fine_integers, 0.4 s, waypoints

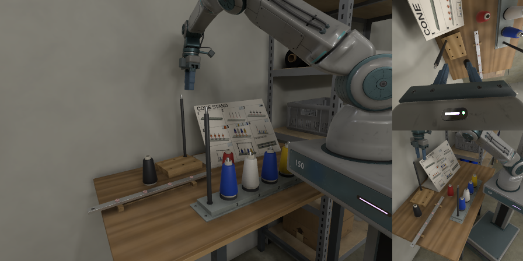R 382 -507 358, 12 4 -99, -16 99 2, 44. Base. Camera 534 410 392, -18 -96 -23, -98 20 -5
38245,-50730,35822,-2366,30056,489,4401,0,0,0

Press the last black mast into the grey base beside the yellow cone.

39587,-57194,35151,-882,29617,215,4401,2,0,-2
